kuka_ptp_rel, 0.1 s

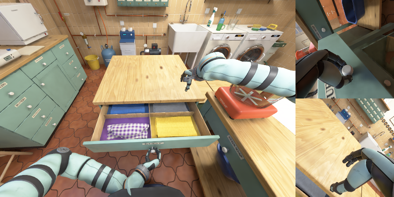R joints 89 74 -69 111 81 -78 87, 598 -226 951, 10 0 -100, 100 1 10, 57, tips 12 5 105, 18 74 106, 3 74 105. L joints 53 27 -101 116 -17 -83 44, 353 -43 699, 91 0 -42, 0 100 0, 12, tips 12 -30 103, 17 -58 105, 3 -50 102. Torso joints 170. Base. Head -3 34. Camera 198 -5 1284, 68 -4 -73, -5 -100 1

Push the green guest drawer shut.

R: GRIP(57.3)
L: GRIP(0.0)
